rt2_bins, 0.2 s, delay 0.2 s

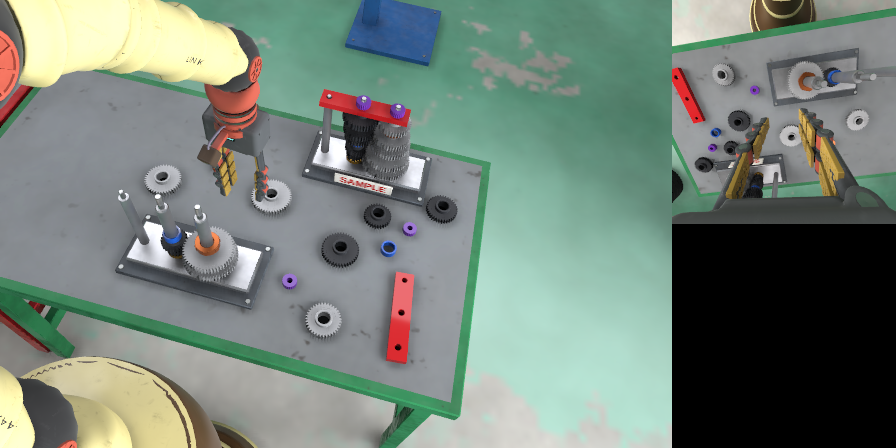R 522 -50 254, -2 0 -100, 7 100 0, 49. Base. Camera 31 -310 1007, 53 9 -85, 28 -96 7

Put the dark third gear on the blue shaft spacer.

0 148 101 108 127 128 119 161 128 128 128
